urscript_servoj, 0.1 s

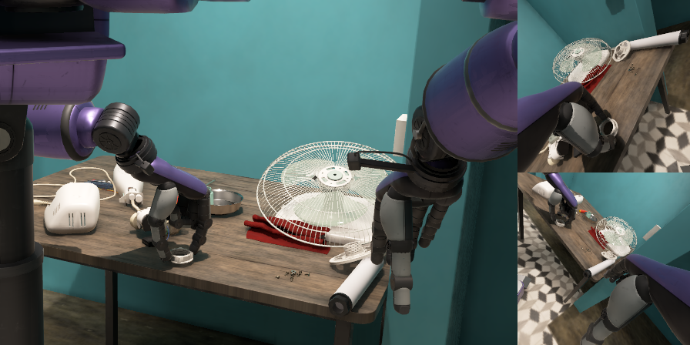R joints 95 36 -121 108 -108 25 -164, 657 -106 912, 0 0 -100, 42 91 0, 168, tips 26 -19 216, 37 182 218, 7 183 219, -22 184 213, -49 181 180. L joints -24 42 -16 136 -3 -74 57, 436 418 785, 0 0 -100, -97 -26 0, 29, tips 26 -43 217, 26 -121 219, 11 -76 118, -17 -71 106, -37 -70 96. Torso joints 597. Camera -41 -1032 1406, 40 87 -27, 91 -41 5
servoj([1.6503, 0.6369, -2.1203, 1.8855, -1.8892, 0.4337, -2.8636]) # right
rq_move(0) # right
set_thumb([0.026, -0.019, 0.216]) # right
set_index([0.037, 0.182, 0.218]) # right
set_middle([0.007, 0.183, 0.219]) # right
set_ring([-0.022, 0.184, 0.213]) # right
set_little([-0.049, 0.181, 0.180]) # right
servoj([-0.4184, 0.7278, -0.2796, 2.3776, -0.0546, -1.2835, 0.9935]) # left
rq_move(211) # left
set_thumb([0.026, -0.043, 0.217]) # left
set_index([0.026, -0.121, 0.219]) # left
set_middle([0.011, -0.076, 0.118]) # left
set_ring([-0.017, -0.071, 0.106]) # left
set_little([-0.037, -0.070, 0.096]) # left
set_torso([0.597])

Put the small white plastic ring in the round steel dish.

servoj([1.6499, 0.6370, -2.1201, 1.8852, -1.8901, 0.4338, -2.8632]) # right
set_thumb([0.026, -0.018, 0.216]) # right
servoj([-0.4040, 0.7457, -0.2592, 2.4308, -0.0154, -1.3442, 0.9837]) # left
rq_move(234) # left
set_thumb([0.027, -0.056, 0.215]) # left
set_index([0.028, -0.109, 0.216]) # left
set_middle([0.011, -0.076, 0.113]) # left
set_ring([-0.018, -0.072, 0.101]) # left
set_little([-0.037, -0.071, 0.092]) # left
